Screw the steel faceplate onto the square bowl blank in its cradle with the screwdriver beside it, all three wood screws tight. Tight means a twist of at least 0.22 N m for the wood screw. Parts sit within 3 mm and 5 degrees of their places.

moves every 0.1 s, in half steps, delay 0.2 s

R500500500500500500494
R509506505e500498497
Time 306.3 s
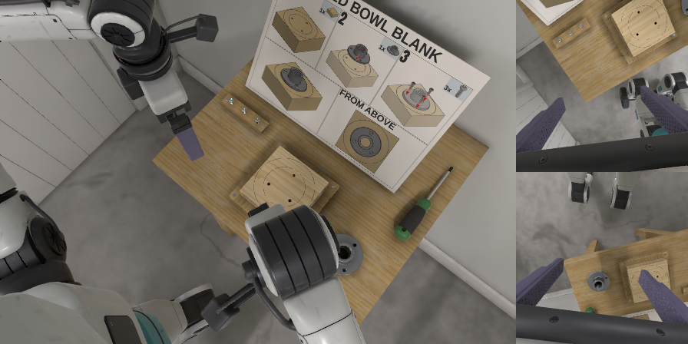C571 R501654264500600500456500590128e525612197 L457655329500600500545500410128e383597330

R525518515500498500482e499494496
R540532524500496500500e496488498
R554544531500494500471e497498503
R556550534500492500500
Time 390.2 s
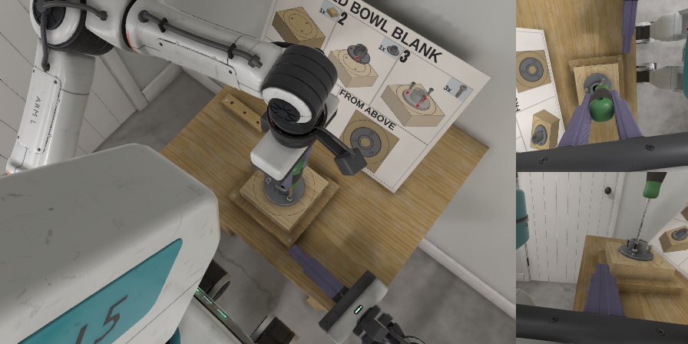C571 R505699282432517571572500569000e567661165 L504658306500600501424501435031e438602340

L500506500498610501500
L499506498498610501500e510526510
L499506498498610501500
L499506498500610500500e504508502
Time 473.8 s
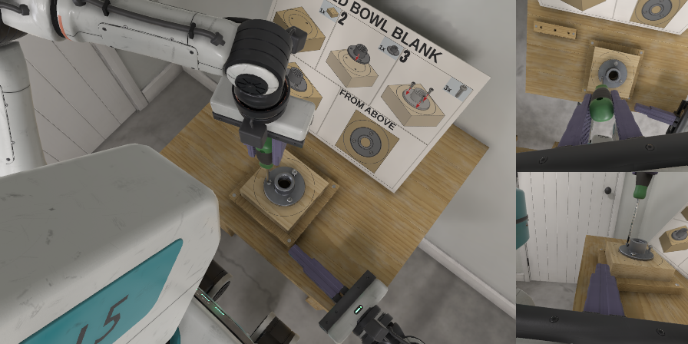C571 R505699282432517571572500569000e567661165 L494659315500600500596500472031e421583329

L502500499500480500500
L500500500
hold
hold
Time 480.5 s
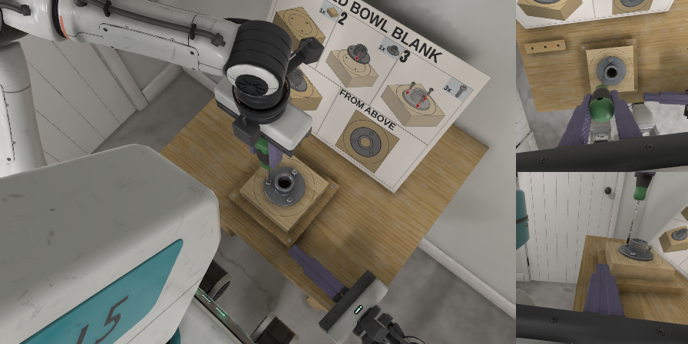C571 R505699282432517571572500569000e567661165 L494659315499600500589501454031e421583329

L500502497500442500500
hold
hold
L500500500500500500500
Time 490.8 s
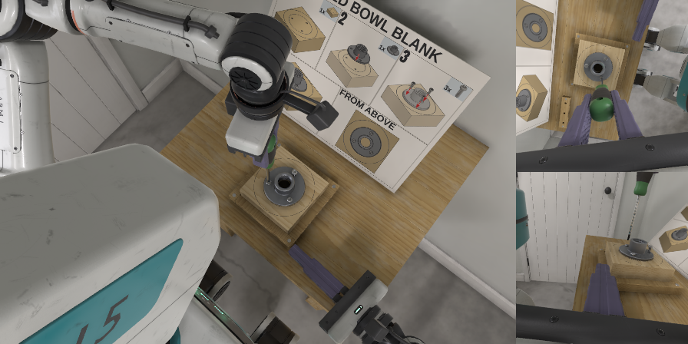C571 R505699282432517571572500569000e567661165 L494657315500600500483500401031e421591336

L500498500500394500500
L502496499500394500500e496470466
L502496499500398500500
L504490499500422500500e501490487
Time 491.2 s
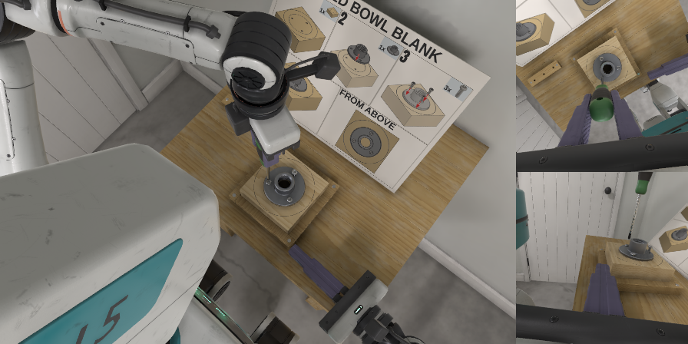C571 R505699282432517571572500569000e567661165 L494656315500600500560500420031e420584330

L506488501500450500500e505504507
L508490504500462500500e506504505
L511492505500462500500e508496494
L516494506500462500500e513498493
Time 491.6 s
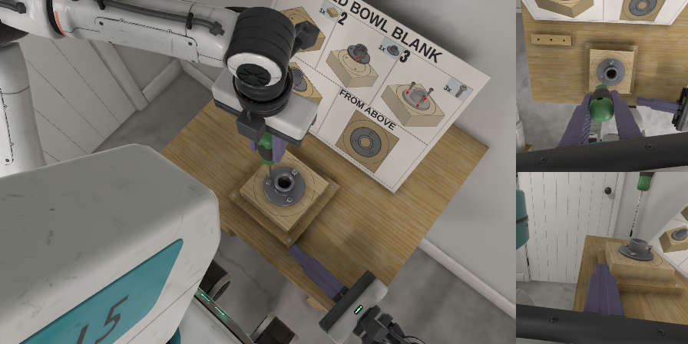C571 R505699282432517571572500569000e567661165 L495654315500600500590500456031e421583329

L520496508500464500500e517506503
L523500508500464500500e521506502
L526500509500462500500e521500492
L526502506500462500500e523502494
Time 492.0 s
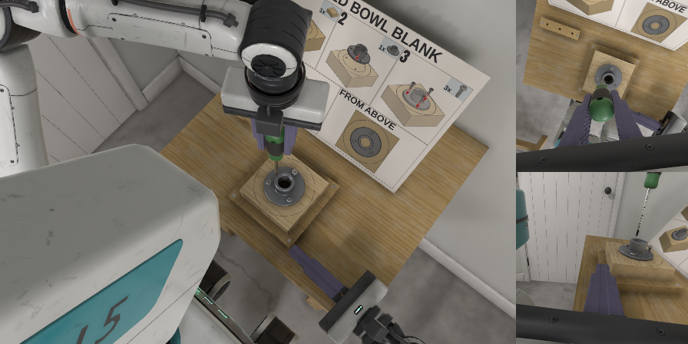C571 R505699282432517571572500569000e567661165 L499653317499600500599501484031e425583328

L527502507502464499500e522510504
L524504510502464499500
L520504508499464498500
L513506505499464498500
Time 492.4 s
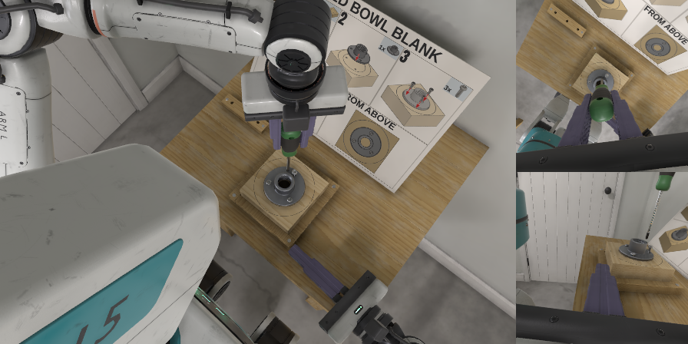C571 R505699282432517571572500569000e567661165 L505654319499600500599501513031e431584327

L507510503500462500500e506508505
L504512502500462500500e505508507
L501512502500466500500e501502502
L500508500500480500500
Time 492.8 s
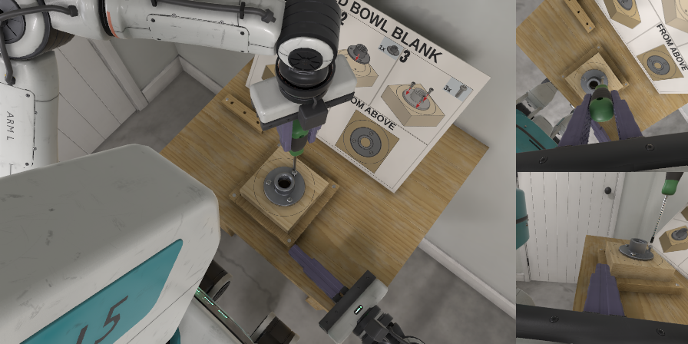C571 R505699282432517571572500569000e567661165 L507656319500600500591500541031e432585328

hold
hold
L500504500500500500500
L500508500
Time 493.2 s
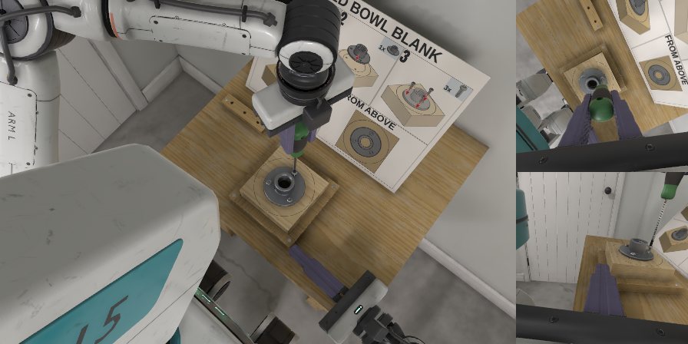C571 R505699282432517571572500569000e567661165 L507657319500600500587500549031e432585328

L498510501
L498512501500508500500
L498514501501544502500
L498514501501584502500e504522522
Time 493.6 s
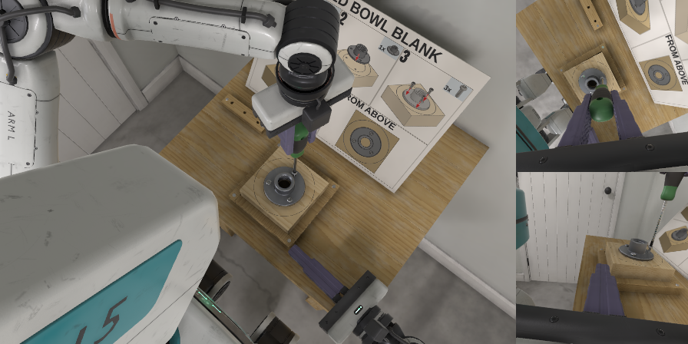C571 R505699282432517571572500569000e567661165 L507657319500600500588500547031e432586328

L500514503500604500500e503526525
L500514503500610500500e504530526
L500514503500610500500e505532528
L500514503500610500500e504532526
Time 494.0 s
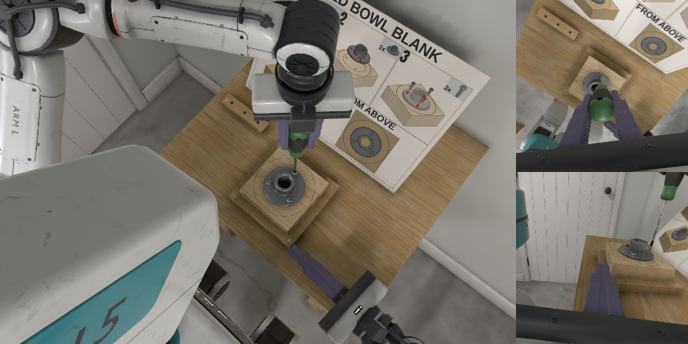C571 R504699282432517571572500569000e567661165 L507658319500600500598500480031e433590333

L500514500500612500500e505530524
L500514500500612500500e506530523
L500514500500612500500e507530520
L501514502500610500500e507532520
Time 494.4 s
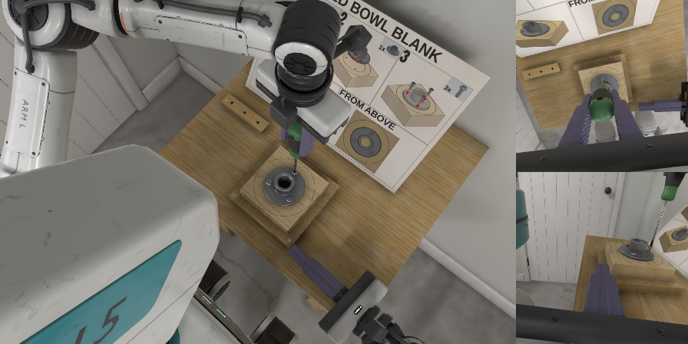C571 R505699282432517571572500569000e567661165 L507658319500600500554500416031e434596337

L501514502498610501500e508530519
L500514500498612501500e507530517
L500514500500612500500e506530515
L500514500498610501500e506530515
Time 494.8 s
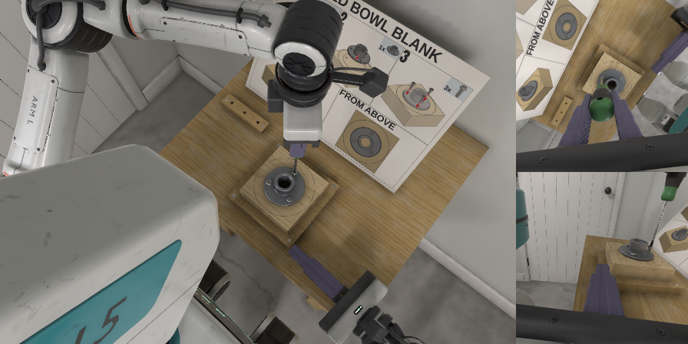C571 R505699282432517571572500569000e567661165 L507658320500600501476501403031e436601340

L498514501498610501500e506528515
L498514501498612501500e505528514
L498514501498612501500e508528511
L500514500500610503500e510528510
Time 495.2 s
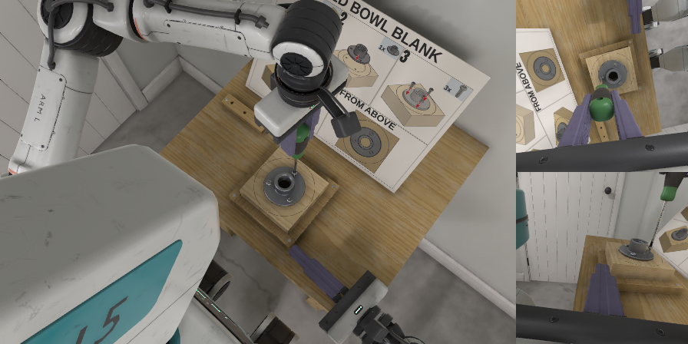C571 R505699282432517571572500569000e567661165 L507658320501600501413501450031e437606343

L500514500500610503500e510528510
L500514500500612503500e503514505
L498512501500612503500e501504502
L498512501500610503500e503512505
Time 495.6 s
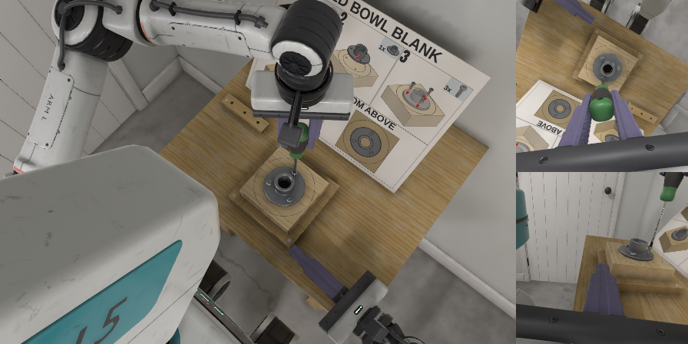C571 R505699282432517571572500569000e567661165 L507658320501600500402501518031e438610344

L500512500501610502500e504508502
L500512500501612502500e502502499
L500514500501612502500e504510502
L498514501501604502500e506516505
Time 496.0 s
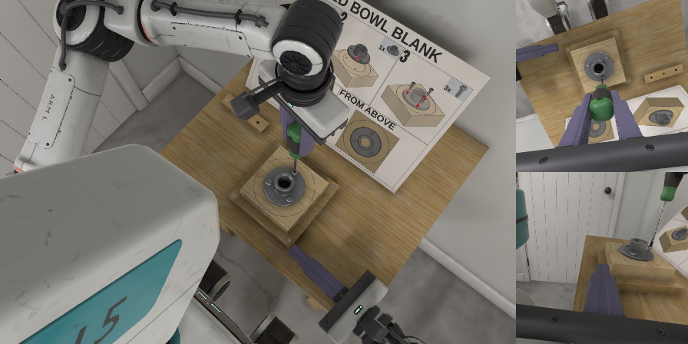C571 R505699282432517571572500569000e567661165 L507658320501600500453501588031e438610344

L498514501501566502500
L500514503501526502500
hold
hold
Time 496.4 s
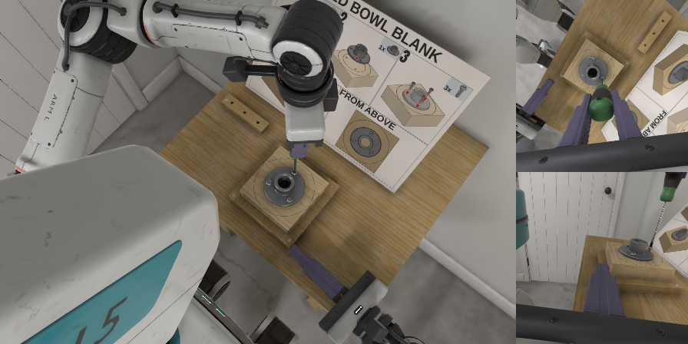C571 R505699282432517571572500569000e567661165 L507658319501600500499500600031e439612344

L498508501
L500502500501502502500
L500498500501492502500
L500496500501476502500
L498494501500444500500
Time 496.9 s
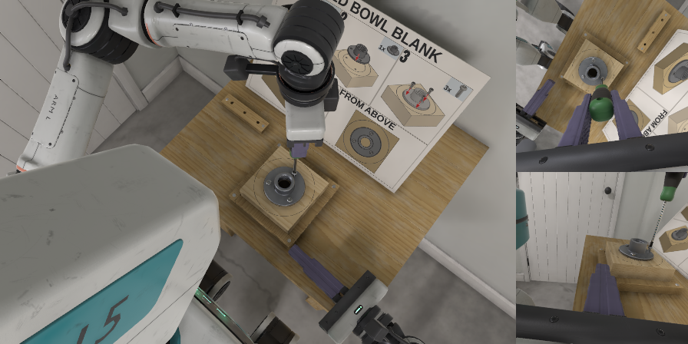C571 R505699282432517571572500569000e567661165 L507658319500600500497500600031e439612344

L498496501500414500500e491480494
L498500501500400500500
L498500501500398500500
L498498501500398500500e491476491
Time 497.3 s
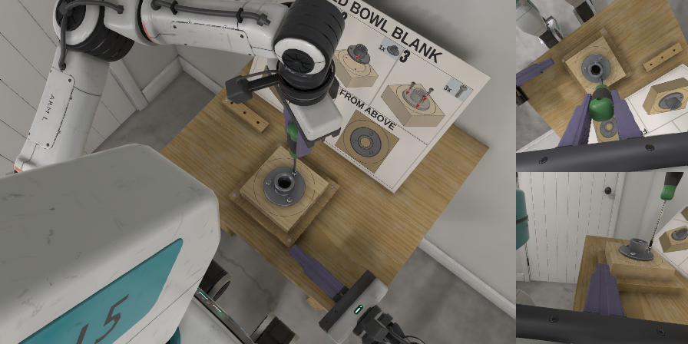C571 R505699282432517571572500569000e567661165 L507657320500600500442500582031e438608343

L500498500500398500500
L500498500500398500500
L498500501500400500500e493478490
L498500501501400502500
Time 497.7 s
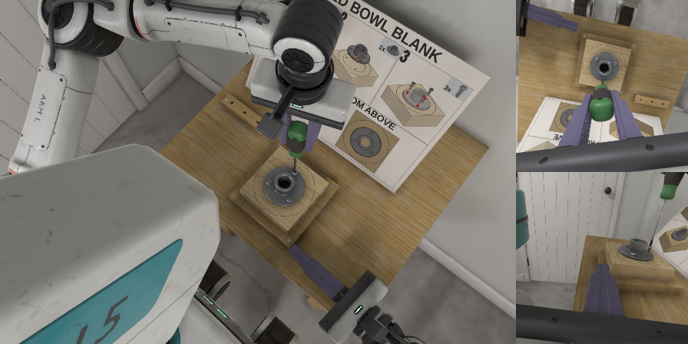C571 R505699282432517571572500569000e567661165 L507657320500600500401500517031e436604342

L498500497500398500500e493476487
L500500497500398500500
L500500500500398500500e494476485
L500500500500398500500
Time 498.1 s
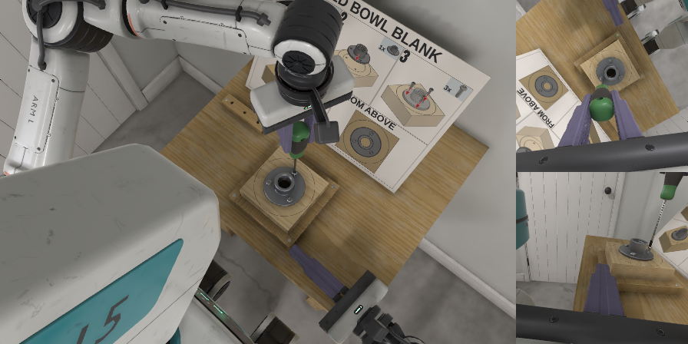C571 R505699282432517571572500569000e567661165 L507657320500600500418500443031e435599339

L499500498500398500500e493474483
L499500498500400500500
L500500500500400500500e494476482
L500500500500398500500
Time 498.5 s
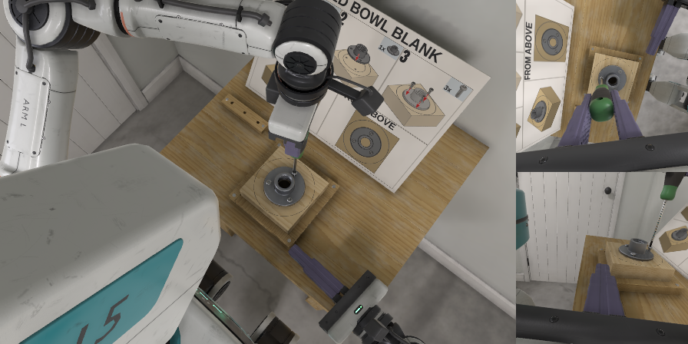C571 R505699282432517571572500569000e567661165 L507657320500600500482500402031e433594335

L500500500500398500500e495474476
L500500500500398500500
L502498499500398500500e496474474
L500498500500398500500e499482481
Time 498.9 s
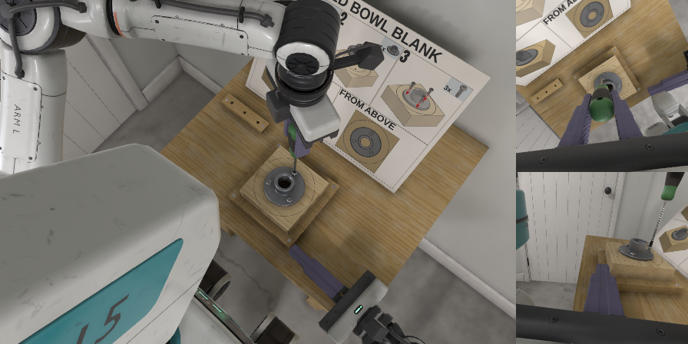C571 R505699282432517571572500569000e567661165 L507658320500600500557500418031e432588331

L500500500500398500500
L500502500500400500500e499498498
L500502500500406500500
L498502501500442500500
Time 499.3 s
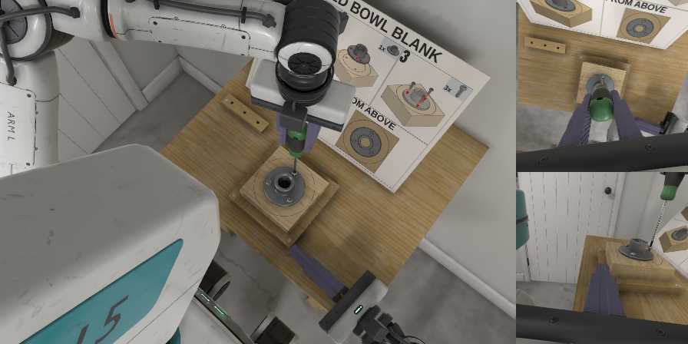C571 R505699282432517571572500569000e567661165 L507658319500600500598500482031e432585328

L498500501500480500500
hold
L500500500501500502500
hold
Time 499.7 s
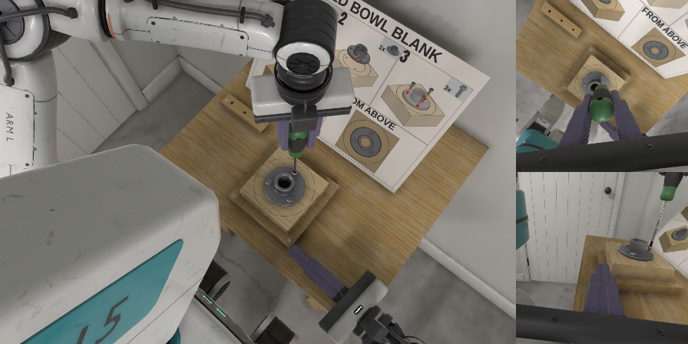C571 R505699282432517571572500569000e567661165 L507658320500600499600500508031e432585327

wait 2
L498502501
L498506501
L500510503
L500512503
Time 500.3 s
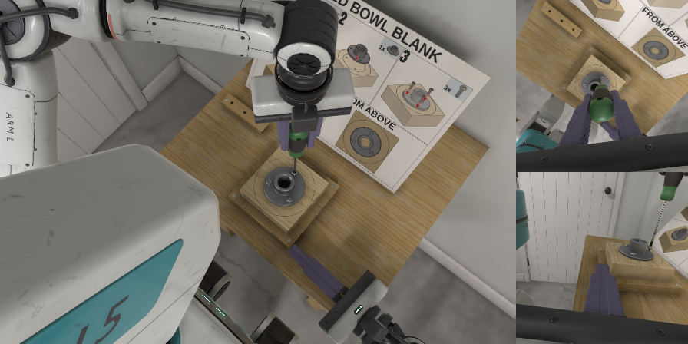C571 R505699282432517571572500569000e567661165 L507658319500600500600500508031e432585327

L501514502501508502500
L501514502501544502500
L500514503501584502500
L498514501500604500500e501528529
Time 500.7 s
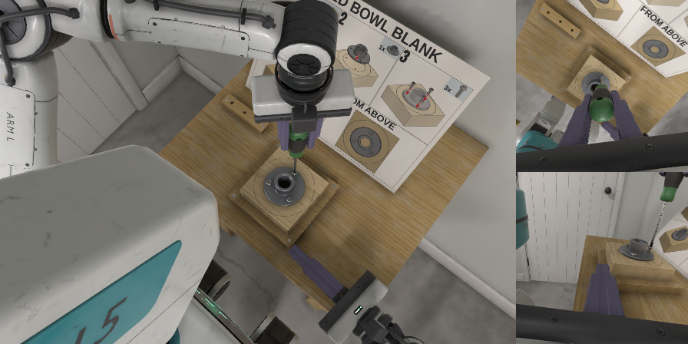C571 R505699282432517571572500569000e567661165 L507658319500600500600500494031e433586328

L498514501500610500500e501526526
L500514500500610500500e504528526
L500514500500610500500e506530525
L500514500500610500500e505532524
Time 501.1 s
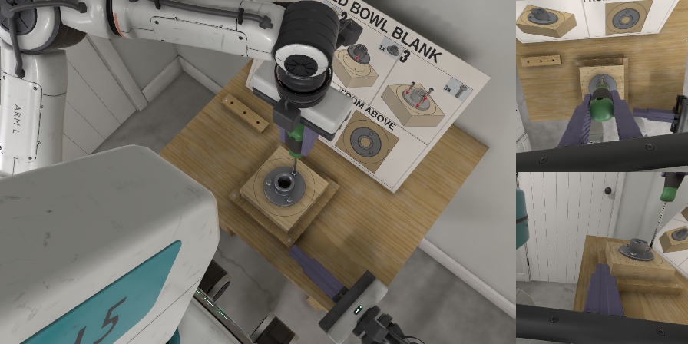C571 R505699282432517571572500569000e567661165 L507658319500600500567500426031e433591334

L500514500498610501500e506532523
L501514502498610501500e506532523
L498514501498610501500e505532521
L498514501498610501500e506530518
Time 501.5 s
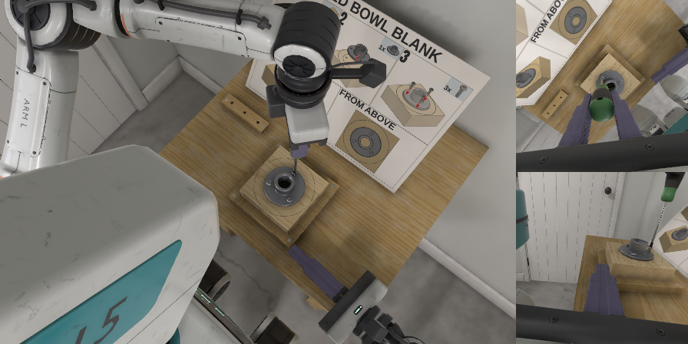C571 R505699282432517571572500569000e567661165 L507658320500600501494501400031e434597338

L498514501498610501500e506530518
L497514500500610503500e507530517
L499514498500610503500e509530516
L500514500500610503500e509528513
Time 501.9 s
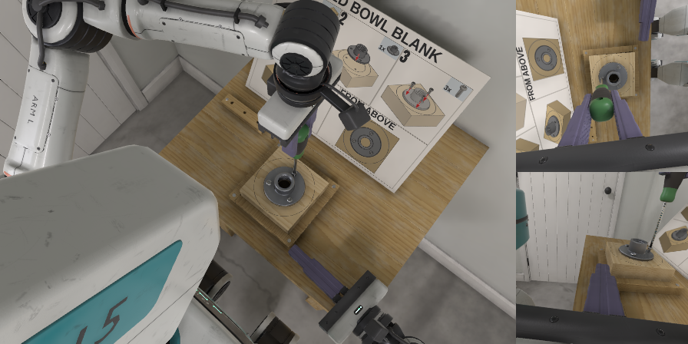C571 R505699282432517571572500569000e567661165 L507658320501600500431501427031e435601340

L500514500500610503500e511528512
L500514500500610503500e510528510
L500514500500610503500e511528509
L500514500500610503500e510528510
